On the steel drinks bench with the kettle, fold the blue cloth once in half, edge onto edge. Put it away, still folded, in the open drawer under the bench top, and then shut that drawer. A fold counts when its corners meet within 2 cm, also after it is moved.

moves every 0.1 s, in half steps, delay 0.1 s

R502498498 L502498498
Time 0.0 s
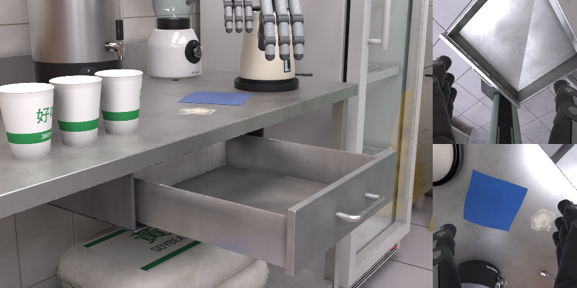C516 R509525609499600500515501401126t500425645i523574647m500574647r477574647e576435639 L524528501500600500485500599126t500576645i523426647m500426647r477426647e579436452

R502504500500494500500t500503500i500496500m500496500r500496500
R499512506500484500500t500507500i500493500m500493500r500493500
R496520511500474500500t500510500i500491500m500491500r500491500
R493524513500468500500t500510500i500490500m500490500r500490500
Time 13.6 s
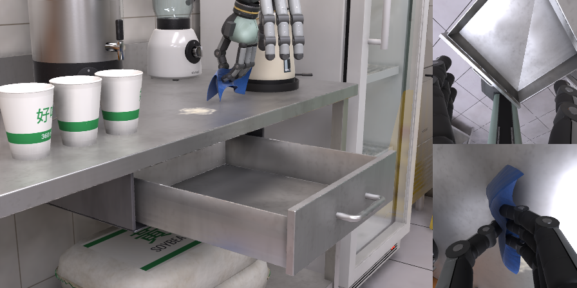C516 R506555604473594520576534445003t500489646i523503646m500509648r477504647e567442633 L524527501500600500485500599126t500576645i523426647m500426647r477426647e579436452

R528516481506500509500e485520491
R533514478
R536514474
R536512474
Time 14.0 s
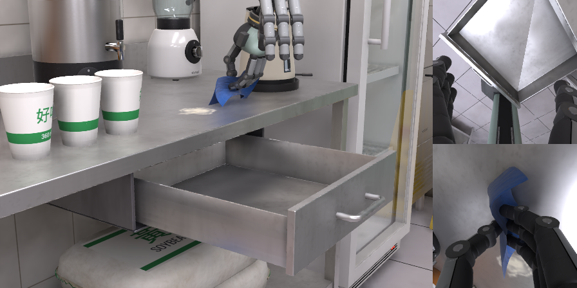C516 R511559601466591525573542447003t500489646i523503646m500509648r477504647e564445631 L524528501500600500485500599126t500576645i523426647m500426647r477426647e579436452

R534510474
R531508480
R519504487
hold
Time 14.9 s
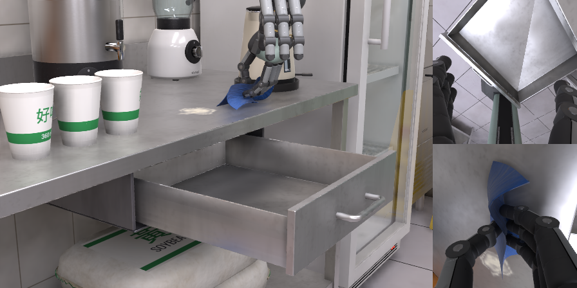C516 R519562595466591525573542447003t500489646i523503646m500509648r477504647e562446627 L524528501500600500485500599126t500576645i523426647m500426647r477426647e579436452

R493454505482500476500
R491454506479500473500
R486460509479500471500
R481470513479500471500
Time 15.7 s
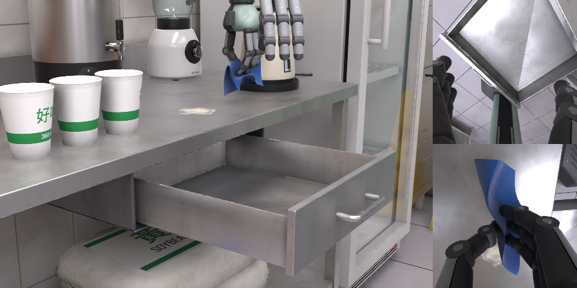C516 R513550599503600497581496441003t500489646i523503646m500510648r477504647e569444637 L524528501500600500485500599126t500576645i523426647m500426647r477426647e579436452

R473496521479502471500
R474496519481500474500
R478496516484500478500
R486496509489500486500e462544454
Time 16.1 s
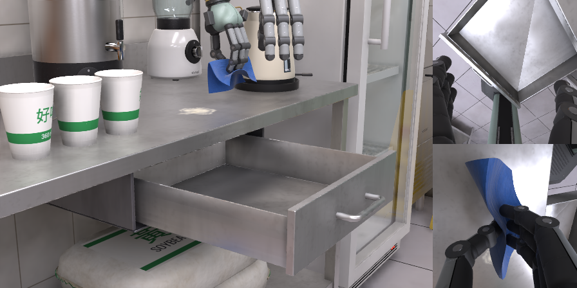C516 R507549604525595482577470444003t500489646i523503646m500510648r477505647e561449629 L524528501500600500485500599126t500576645i523426647m500426647r477426647e579436452

R497496504493500493500e474540475
hold
hold
hold
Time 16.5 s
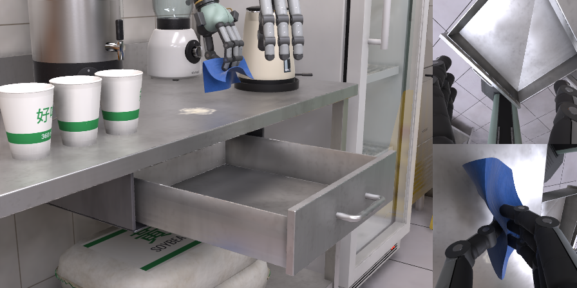C516 R505549605531592476574461446003t500490646i523503646m500510648r477505647e557455624 L524528501500600500485500599126t500576645i523426647m500426647r477426647e579436452

hold
hold
hold
Rt500504498i500503500m500498499r500503500
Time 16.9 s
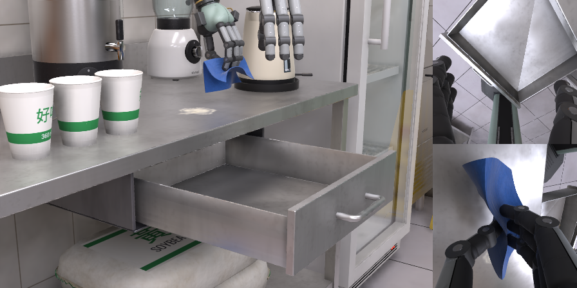C516 R505549605531592477574461446003t500490646i523503646m500510648r477505647e557455624 L524528501500600500485500599126t500576645i523426647m500426647r477426647e579436452

hold
Ri500503500r500503500
Ri500503500r500503500
Rt500504498i500503500r500503500
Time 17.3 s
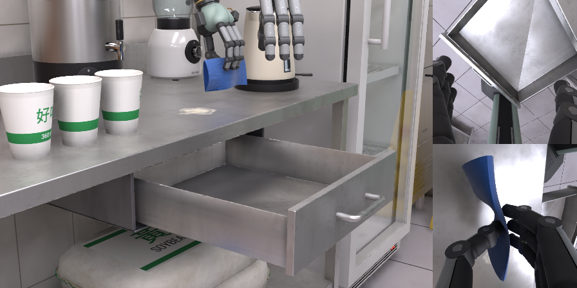C516 R505549605531592477574461446003t500490645i523506646m500510648r477508647e557455624 L524528501500600500485500599126t500576645i523426647m500426647r477426647e579436452

Ri500503500m500497499r500503500
Ri500503500r500503500
Ri500503499m500497498r500503499
Ri500503500r500503500
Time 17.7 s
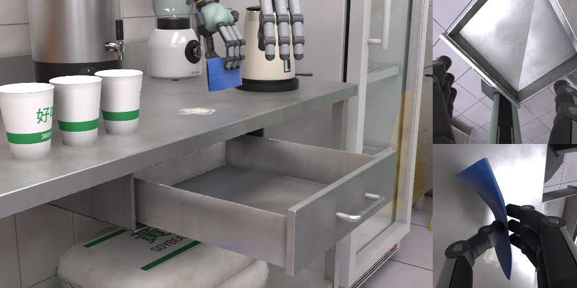C516 R505549605531592477574461446002t500491645i523509646m500510648r477512647e557455624 L524528501500600500485500599126t500576645i523426647m500426647r477426647e579436452

Ri500504500r500502499
Rm500496498
hold
hold
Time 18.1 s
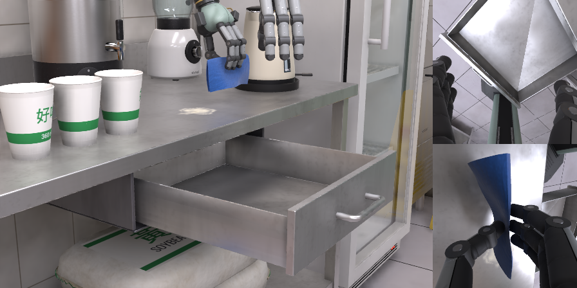C516 R505549605531592477574461446001t500491645i523513646m500510648r477514646e557455624 L524528501500600500485500599126t500576645i523426647m500426647r477426647e579436452

Rm500495498
hold
R505498497
hold
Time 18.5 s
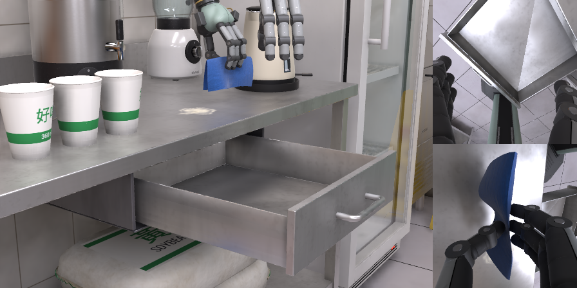C516 R505549605531592477574461446001t500491645i523514646m500510647r477514646e557455624 L524528501500600500485500599126t500576645i523426647m500426647r477426647e579436452

R504498499
hold
hold
hold
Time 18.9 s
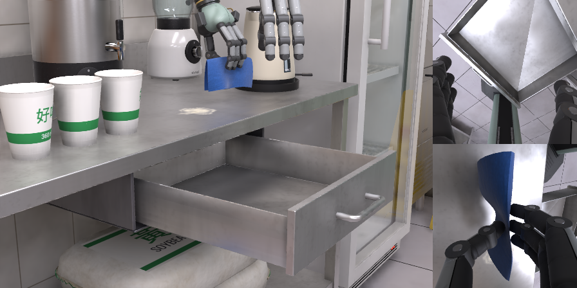C516 R506549605531592477574461446001t500491645i523514646m500510647r477514646e557455624 L524528501500600500485500599126t500576645i523426647m500426647r477426647e579436452

hold
hold
hold
hold
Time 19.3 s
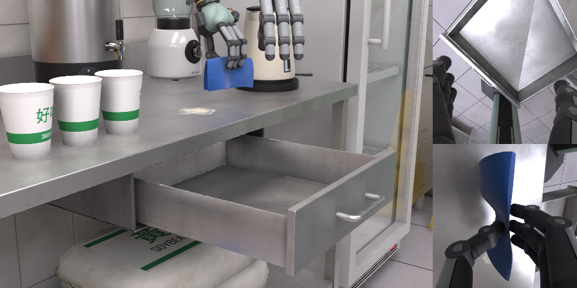C516 R506549605531592477574461446001t500491645i523514646m500510647r477514646e557455624 L524528501500600500485500599126t500576645i523426647m500426647r477426647e579436452

hold
hold
R507500497508500510500
R509504496518500522500e532474545
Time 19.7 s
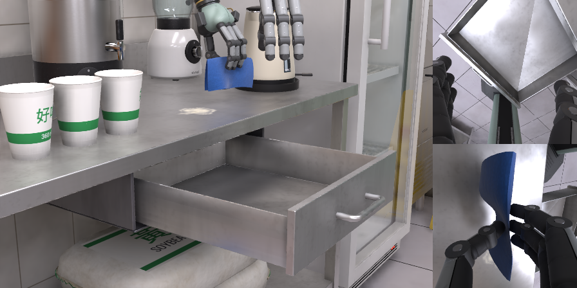C516 R506549605531592477574461446001t500491645i523514646m500510647r477514646e557455624 L524528501500600500485500599126t500576645i523426647m500426647r477426647e579436452

R511502494520500531500
R512502492522500531500
R510504492522500531500
R508506489522500531500
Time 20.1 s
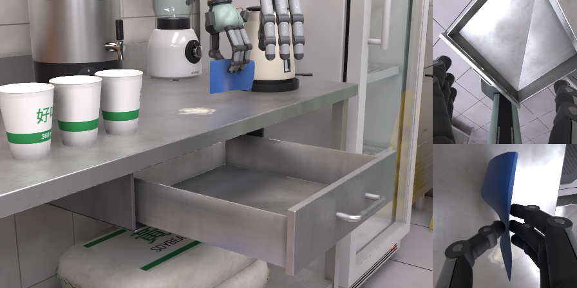C516 R507550605513599491580484442001t500491645i523514646m500510647r477514646e565449635 L524527501500600500485500599126t500576645i523426647m500426647r477426647e579436452

R510506492522500533500
R512506492522500533500
R516508491522500531500
R521512488522500531500
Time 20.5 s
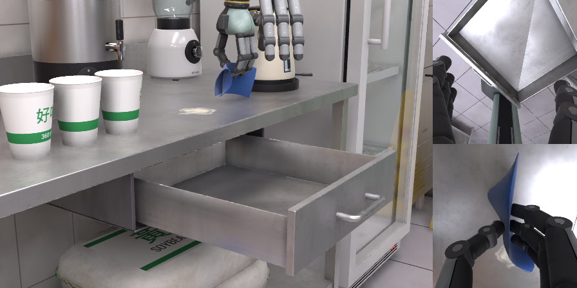C516 R508552603489599507580513441001t500491645i523514646m500510647r477514646e569447639 L524528501500600500485500599126t500576645i523426647m500426647r477426647e579436452

R531518480522500531500m500495498
R540524471521500527500e472510466
R543526468515500519500e469518463
R543528470e472516464
